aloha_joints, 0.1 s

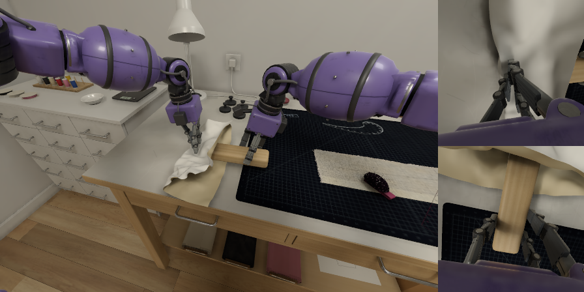R joints 120 46 -85 80 -76 73 -31, 653 43 44, 0 20 -98, 100 0 0, 59. L joints 130 75 -111 88 -64 64 40, 656 236 40, 4 -15 -99, 14 -98 15, 3. Torso joints 394. Camera 196 22 429, 75 21 -63, 26 -96 0
[2.260, 1.303, -1.929, 1.538, -1.124, 1.113, 0.690, 0.02, 2.089, 0.800, -1.476, 1.398, -1.332, 1.274, -0.548, 0.46, 0.394]

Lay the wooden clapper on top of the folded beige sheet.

[2.262, 1.272, -1.949, 1.538, -1.163, 1.109, 0.745, 0.05, 2.094, 0.791, -1.481, 1.390, -1.335, 1.284, -0.547, 0.36, 0.394]
